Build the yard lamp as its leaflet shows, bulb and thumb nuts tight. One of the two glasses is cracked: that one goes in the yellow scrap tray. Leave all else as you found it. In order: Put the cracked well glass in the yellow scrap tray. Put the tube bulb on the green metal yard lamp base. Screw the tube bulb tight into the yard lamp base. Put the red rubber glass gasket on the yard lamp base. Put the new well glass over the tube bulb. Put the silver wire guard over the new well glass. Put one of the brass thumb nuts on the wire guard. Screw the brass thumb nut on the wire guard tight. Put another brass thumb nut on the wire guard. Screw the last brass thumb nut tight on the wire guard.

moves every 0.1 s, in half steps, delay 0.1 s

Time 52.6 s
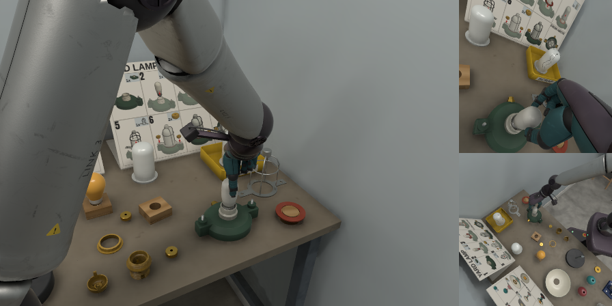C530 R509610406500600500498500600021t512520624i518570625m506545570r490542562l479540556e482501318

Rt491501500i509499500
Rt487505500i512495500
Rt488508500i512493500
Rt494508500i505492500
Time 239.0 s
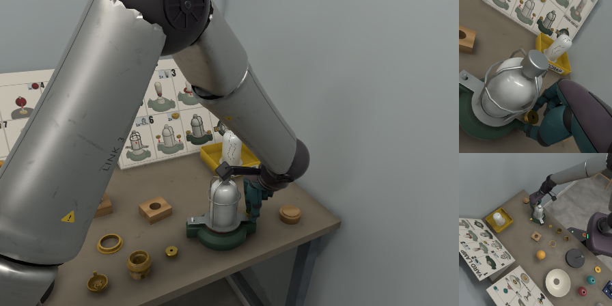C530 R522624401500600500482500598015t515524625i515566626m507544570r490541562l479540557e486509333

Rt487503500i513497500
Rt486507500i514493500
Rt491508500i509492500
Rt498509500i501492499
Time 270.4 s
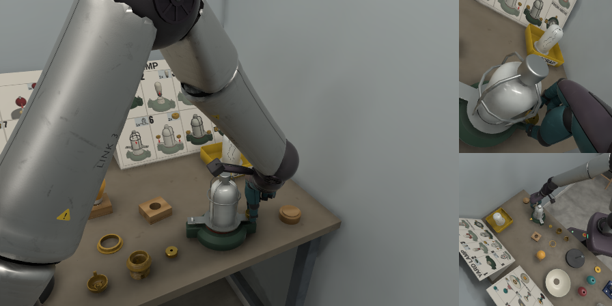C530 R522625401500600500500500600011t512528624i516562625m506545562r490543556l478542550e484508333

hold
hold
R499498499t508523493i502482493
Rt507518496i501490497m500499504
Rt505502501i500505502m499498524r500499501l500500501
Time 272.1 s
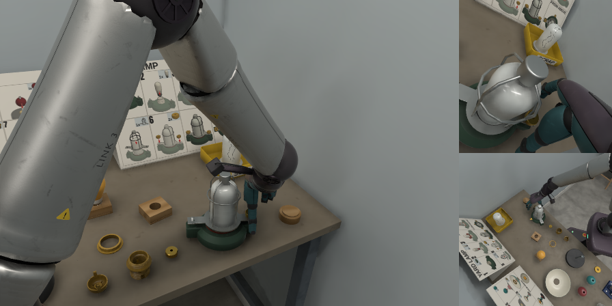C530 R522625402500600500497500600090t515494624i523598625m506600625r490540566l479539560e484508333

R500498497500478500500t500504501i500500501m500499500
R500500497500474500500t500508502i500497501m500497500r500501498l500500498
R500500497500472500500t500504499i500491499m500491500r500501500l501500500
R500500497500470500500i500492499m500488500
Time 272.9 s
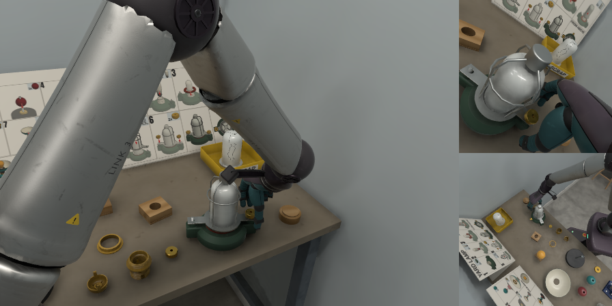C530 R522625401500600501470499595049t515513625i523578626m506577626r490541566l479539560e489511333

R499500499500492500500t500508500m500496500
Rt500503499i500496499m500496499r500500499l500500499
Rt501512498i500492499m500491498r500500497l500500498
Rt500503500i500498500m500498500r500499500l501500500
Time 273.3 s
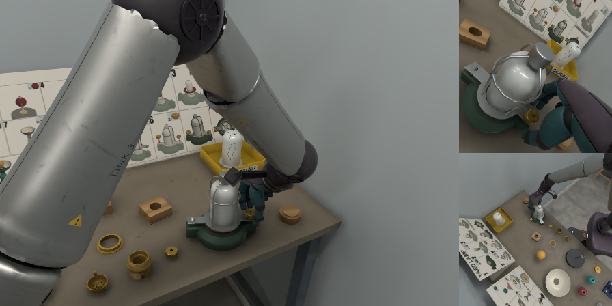C530 R522625401500600500467500595038t515519624i523572625m506572625r490541565l479539559e489511334

Rt501511498i500496499m500497499r500500499l500500499
Rt500498501i500501500m500501501r500500502l500500501
Rt500503500i500496500m500496500
Rt499501501i500498501m500497501
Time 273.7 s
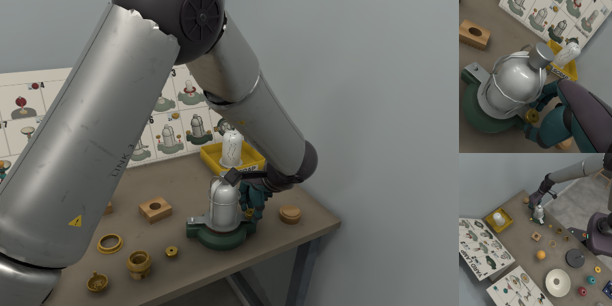C530 R522625401500600500467500595029t515524624i524569625m506569625r490540566l479539559e489511334

Rt500504500i500497500m500496500
Rt500504500i500496500m500496500
Rt500499500i500495500m500495500
Rt500499500
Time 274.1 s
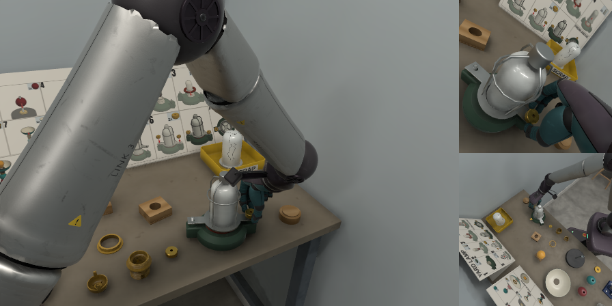C530 R522625401500600500468500595023t515526624i524565625m506564625r490540566l479539559e489511334

Ri500496500m500496500
Ri500501500m500495500
Ri500501500
Rt500506499i500496499m500498499
Rt501515497i499492498m500495497r500500497l500500498
Rt501516496i499491498m499494497l501500497
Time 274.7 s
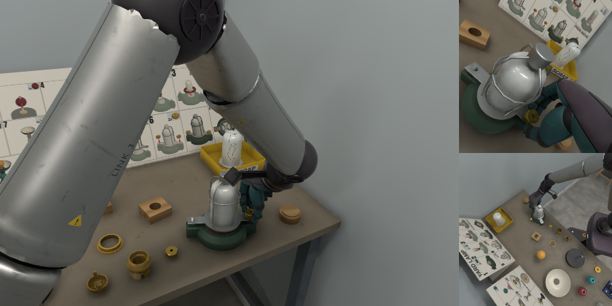C530 R522625401500600501467500595020t515526624i524563625m506561625r490540566l479539559e489511334

Rt502518495i498491497m499492496r500500497
Rt502518495i498490497m499491496r500500497l501501497
Rt502519494i498488496m500490496r500500497
R500498500500502500500r500500497l500500498
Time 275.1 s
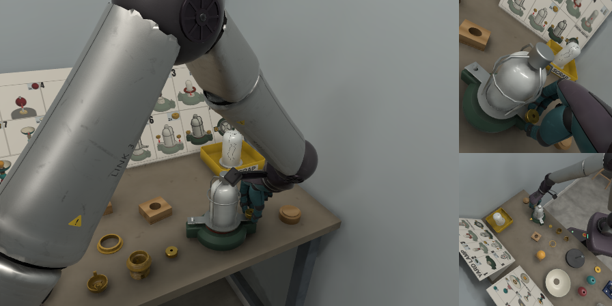C530 R522625401500600501467500595018t514528624i523562625m506560625r490540561l479540555e489511334

R500498500500504500500r500500497l500500498
R499498499500506500500
R500498497500506500500r500501497l500501498
R500498497500508500500
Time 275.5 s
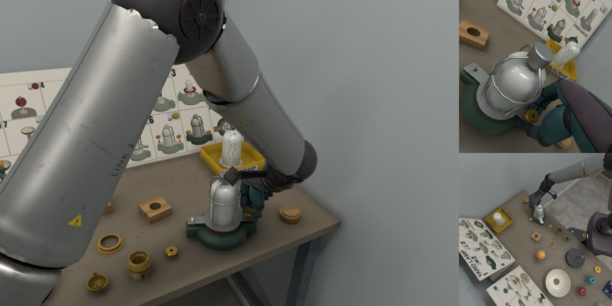C530 R522625401500600500470500595018t514528624i524562625m506560625r490540559l479540553e489511334

R500498497500508500500
R499498499500508500500t503519494r499501499l500501499
R499498499500506500500
R500498497500506500500t504522493i498488496m499490495l500501499
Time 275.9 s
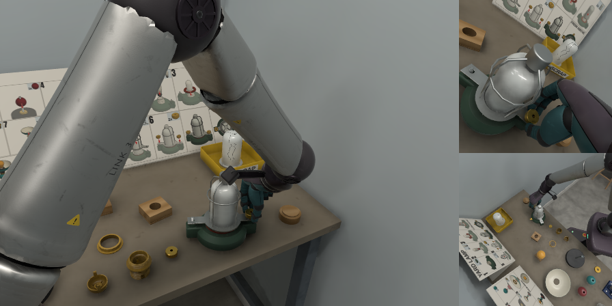C530 R522625401500600500474500597018t514528624i524561625m506560625r490542557l478541552e488510333

R500498497500508500500t505525492i498487496m499488495r500501499
R500500497500508500500t506528490i498485495m499487494
R499500499500508500500r500501499
R499500499500506500500i497485494
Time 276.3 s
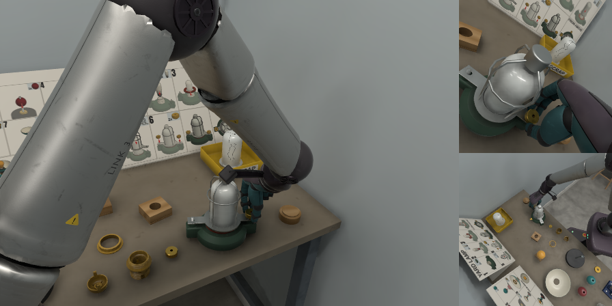C530 R522625401500600500477500597017t514529624i525561625m506560625r490542556l478542551e488510333

R499498499500506500500
R499498499500508500500
R499498499500508500500
R499498499500508500500
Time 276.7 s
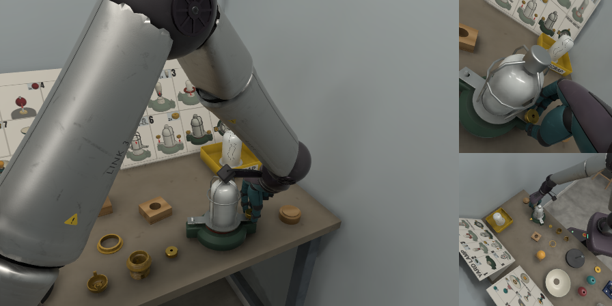C530 R522625401500600500481500598016t513528624i525561625m506560625r490543556l478542551e487510333

R499500499500508500500
R499500499500508500500
R499498499500508500500t508528489
R499500499500508500500
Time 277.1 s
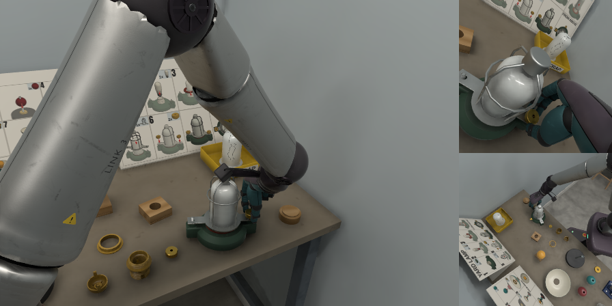C530 R522625401500600500486499599017t513528624i525561625m506560625r490543556l478542551e487509333

hold
R499500499500506500500
hold
R499500499500504500500t509528489
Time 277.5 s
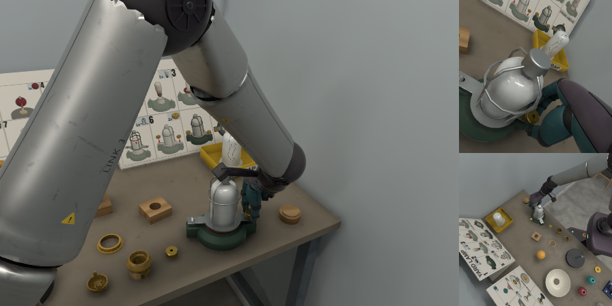C530 R522625401500600501488499599017t513528624i524560625m506560625r490543556l478542551e486509332

hold
R499500499500504500500
Re493500507
hold
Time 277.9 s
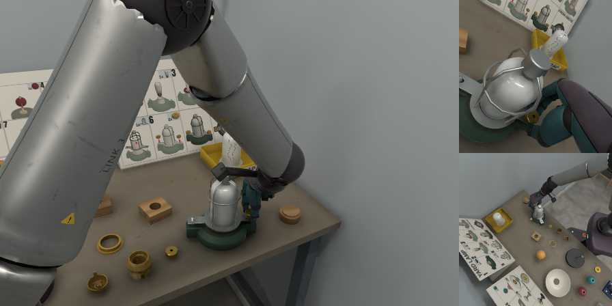C530 R522625401500600501490499599017t513528624i524560625m506560625r490543556l478542551e486509332

R499500499499504499500
hold
Rt510528489i496485494
R500500500500504500500
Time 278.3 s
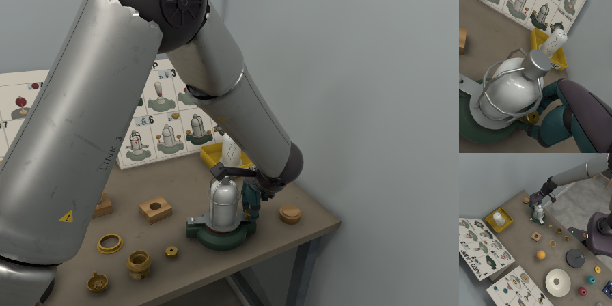C530 R522625401500600501491499600017t513528624i524560625m506560625r490543556l478542551e485508333

hold
hold
R499498499500500500500
hold
hold
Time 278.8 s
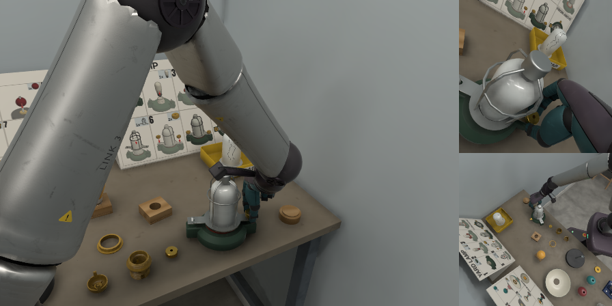C530 R522625401500600501491499600017t514528624i523560625m506560625r490543556l478542551e485508333

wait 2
R499498499500504500500
R499498499500506500500t510534486i498482493m500485493
R499500499500508500500t510536484m500484492
R499500499500508500500m499484492
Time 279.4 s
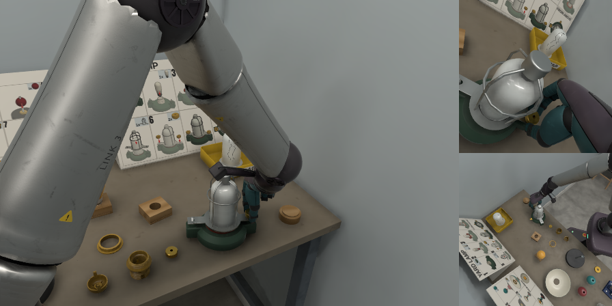C530 R522625401501600501493499600017t515528624i524560625m507560625r490543556l478542551e485508333

R499500499500508500500i496481492
R499500499500508500500
R499500499500508500500
R501500499500508500500
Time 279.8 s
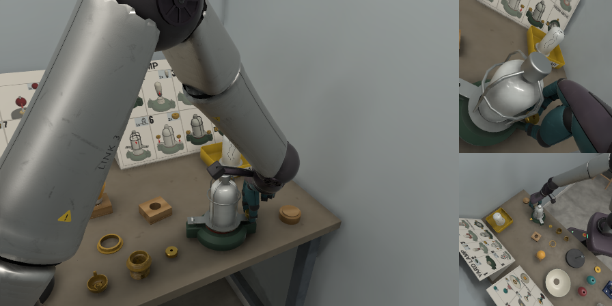C530 R521625401501600501497499600017t514528624i524559625m506560625r490543556l478542551e484508332

hold
R501500499500506500500
Rt512537484
R500500497499506501500
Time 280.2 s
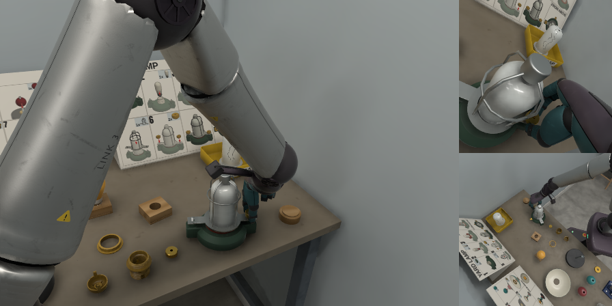C530 R521625401501600501499499600017t513528624i524559625m506560625r490543556l478542551e484508332

hold
hold
R499498499500498500500
hold
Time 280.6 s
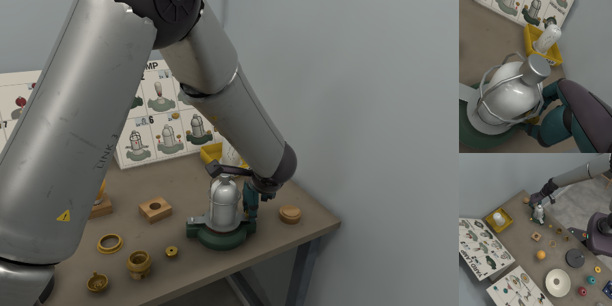C530 R521625401500600501500499600017t513528624i524559625m506560625r490543556l478542551e484508332

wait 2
R500498500500502500500t513537483
Rt507520494i497491496m500491496
Rt499500500i500499500m500499500
Rt500498500i500502500m500502500
Rt500496500i501504500m500505500
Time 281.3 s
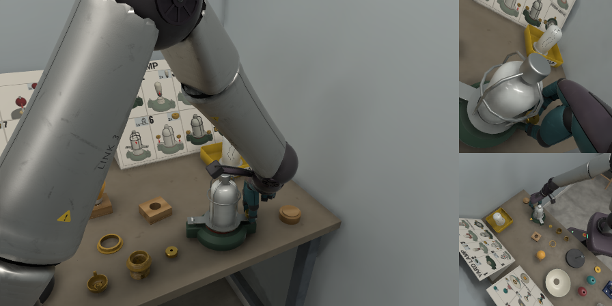C530 R522625401500600501499499600019t513526624i524560625m506560625r490543556l478542551e484508332

R500500497t501492500i500511500m500512500r500499502l500499501
Rt502490500i500514500m500513500r500497503l501497503
Rt502495500i499510500m500509500r500498506l500499504
Rt501499500r500499504l500499503
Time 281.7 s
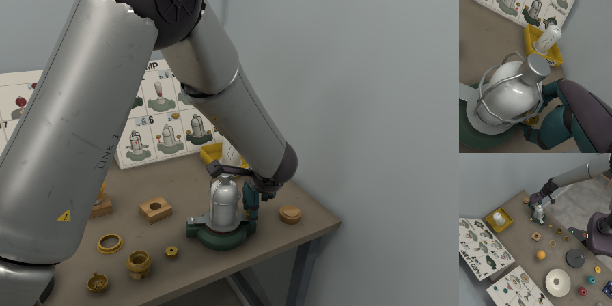C530 R522625401500600501500499600040t514518624i525572625m506573625r490541558l478540553e484508332

Rt500502500l500501504
Rt500502500r500500502l501499504
Rr500500502l501499504
Rr500500502
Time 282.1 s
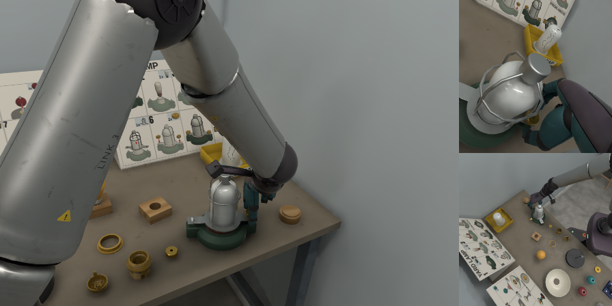C530 R522625401500600501500499600040t515519624i524574625m506574625r490540562l479540558e484508332

Rm501500500r500500502
Rr500500502
Rr500500502
hold
R499496499
R499486499500498500500
R501472499500494500500
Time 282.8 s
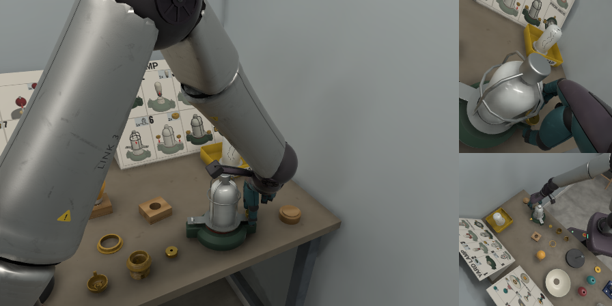C530 R522625401500600501500499600040t515519624i524574625m507574625r490540566l479539559e484507332

R501452499499488499500
R504436499499486499500
R504416499499486499500
R504404499
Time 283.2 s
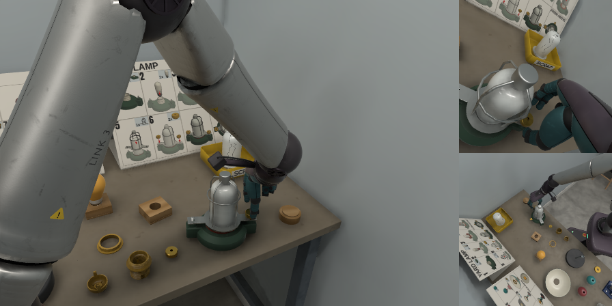C530 R522616402501600501493499600040t515519624i524574625m507574625r490540566l479539559e480504330

R501396499499498501500
R500394497499506501500
R499396496499510501500
R496402496500514500500
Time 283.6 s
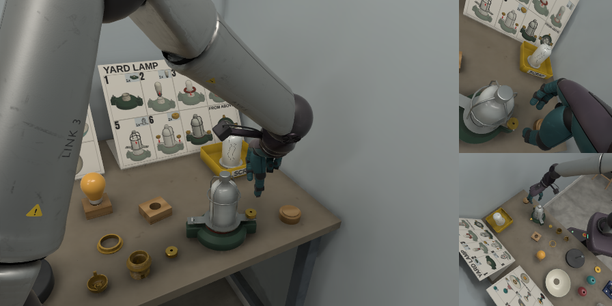C530 R522599401500600500494500600040t515519624i524574625m507574625r490540566l479539559e472500325

R492422494500522500500
R484446490500530500500
R479472487500538500500
R475486486500544500500
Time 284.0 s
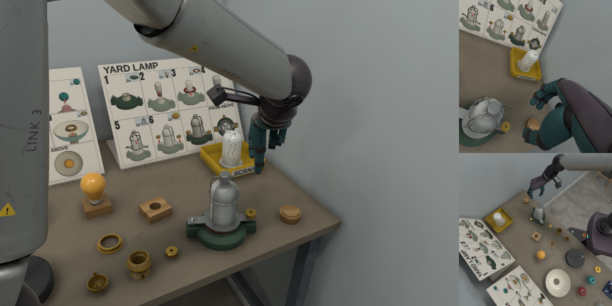C530 R521589401500600500506500600040t515519624i524574625m507574625r490540566l479539559e464496319

R473496484500546500500
R470498484500548500500
R470500484500548500500
R470500484500548500500t500499500
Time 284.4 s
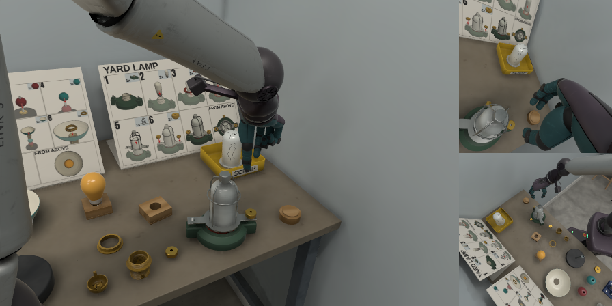C530 R516588398500600500535500594040t515519624i524574625m507574625r490540566l479539559e457494315

R470498484500546500500
R470498484501546499500
R470498484501546499500
R470498484500548500500i500501500m500501500
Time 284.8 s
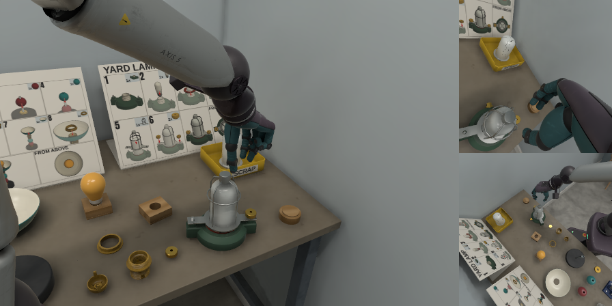C530 R511588396500600500555500583041t515518624i524574625m507574625r490540566l479539559e450493311

R472498486500548500500
R472498486500548500500e462500496
R472498486500548500500
R470498484500548500500
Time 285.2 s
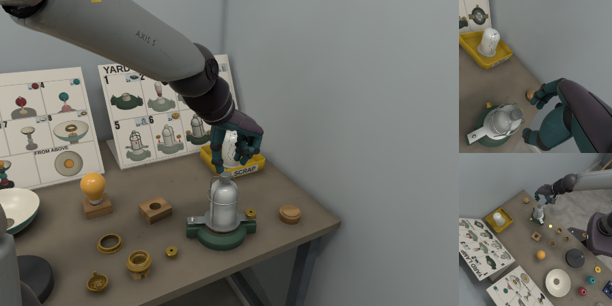C530 R507588394500600500575500566042t515518624i524575625m507575625r490540566l479539559e444492310

R470498484501548499500
R473498484501548499500
R473498484501548499500
R473498484500548500500
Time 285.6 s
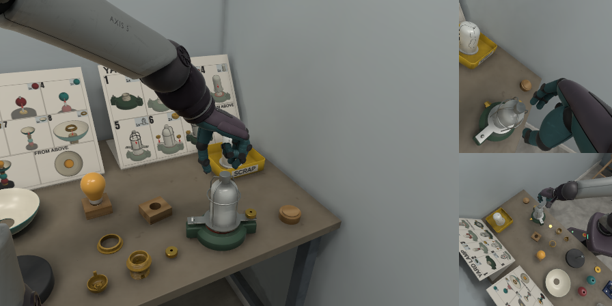C530 R502588392500600500590500544042t515518624i524575625m507575625r490540566l479539559e440493310

R472498486500548500500
R470500484500548500500t500499500
R470500484500546500500
R472500483500546500500
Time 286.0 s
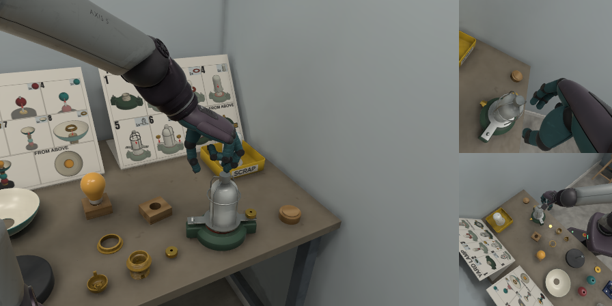C530 R497588389501600500598499518042t515518624i524575625m507575625r490540566l479539559e436494312

R472498483500546500500
R473500482500548500500i500501500m500501500
R472500483500548500500
R472500483499548501500
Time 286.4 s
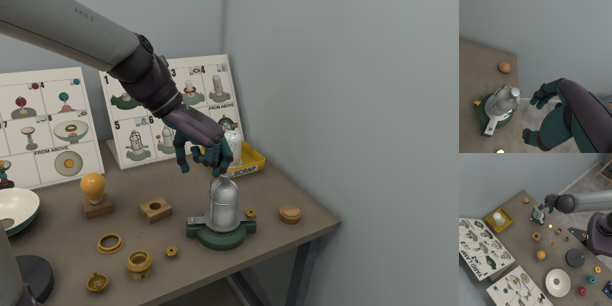C530 R492588387501600500600499491043t515518624i524576625m507576625r490540566l479539559e431495316

R472500483499546501500
R472500483499546501500
R472500483500546500500
R472500483500546500500
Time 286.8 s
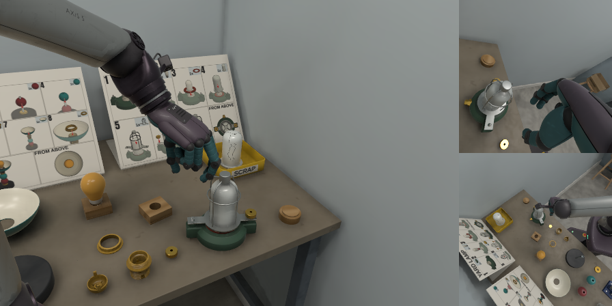C530 R488588384501600500594499465043t515518624i524576625m507576625r490540566l479539559e426497320

R473498484501546501500e470518530
R473498484501548501500t500499500
R473500484500548500500
R473504484500546500500
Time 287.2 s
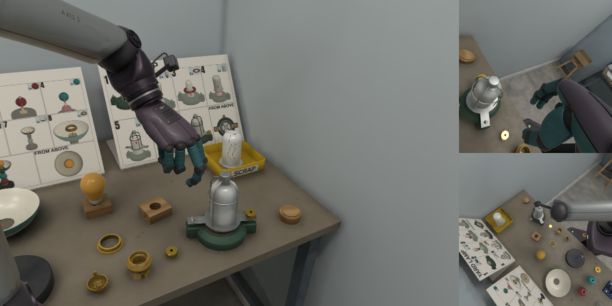C530 R483588382501600500581500442044t515517624i524576625m507576625r490540566l479539559e422500325

R477520486499540501500
R483534489499532501500
R490532493500520500500
hold
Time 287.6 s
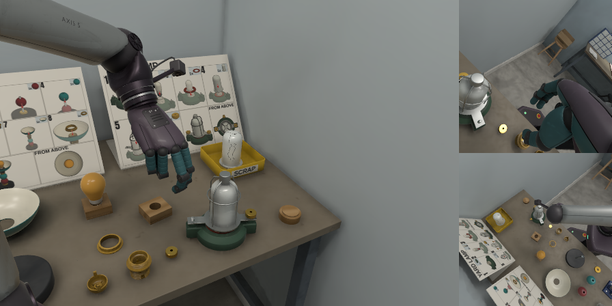C530 R479592380501600500566499425044t515517624i524576625m507576625r490540566l479539559e419504330

hold
hold
hold
R500532497501502501500
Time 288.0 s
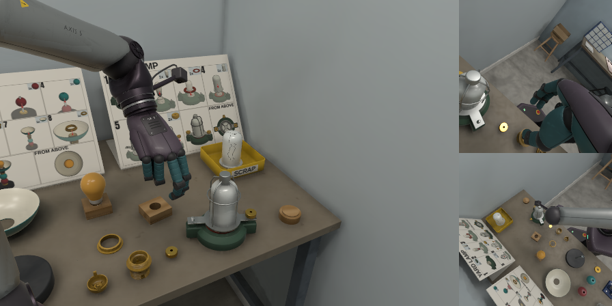C530 R479593380501600500564499424044t515517624i524576625m507576625r490540566l479539559e418504331

R500566497501506501500
R501594496500508500500
R503600497500508500500
R503594497500508500500
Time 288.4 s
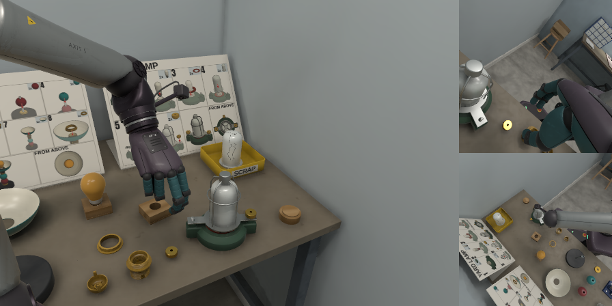C530 R479606380501600500562499421044t515517624i524576625m507576625r490540566l479539559e416509338

R501584496
R501568496500506500500
R500550497
R501530499
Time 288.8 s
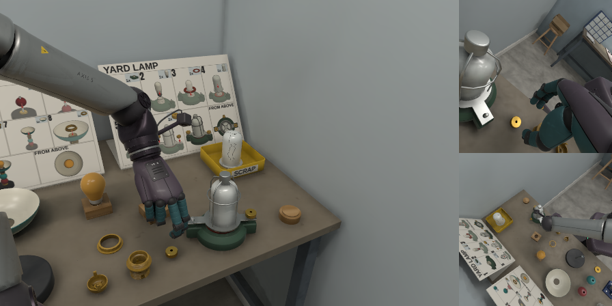C530 R479619380501600500559499419044t515517624i524576625m507576625r490540566l479539559e415515346

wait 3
R500498497
hold
Ri499502501
Rt500493501i498509502m499490495
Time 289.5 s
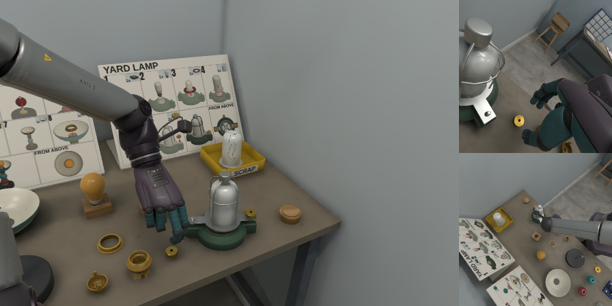C530 R479620380501600500559499419044t515517624i524577625m507576625r490540566l479539559e414516347

Rt500483501i495519501m498477480
Rt501475499i495524498m499470462
Rt501478498i494520497m501478458
Ri496511497m501491474
